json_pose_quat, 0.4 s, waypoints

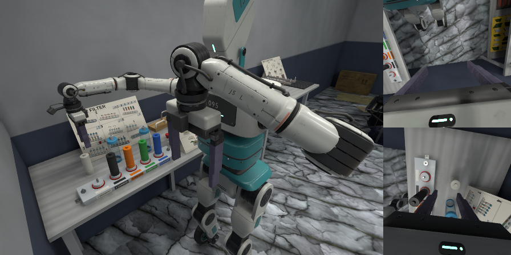R 511 -490 1002, -1 1 -100, -1 -100 -1, 62. L 406 170 1186, 0 0 -100, 0 100 0, 128. Base. Camera 669 468 1516, -58 -66 -48, -74 67 -2
{"right": {"position": [0.511, -0.490, 1.002], "rotation": [0.005, -1.000, 0.003, 0.005], "gripper": 0.062}, "left": {"position": [0.406, 0.170, 1.186], "rotation": [0.001, 0.000, 1.000, 0.000], "gripper": 0.128}, "base": [0.000, 0.000, 0.000]}

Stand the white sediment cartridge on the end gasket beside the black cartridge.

{"right": {"position": [0.530, -0.523, 0.946], "rotation": [0.001, -1.000, 0.003, 0.001]}, "left": {"rotation": [0.000, 0.000, 1.000, 0.000]}}
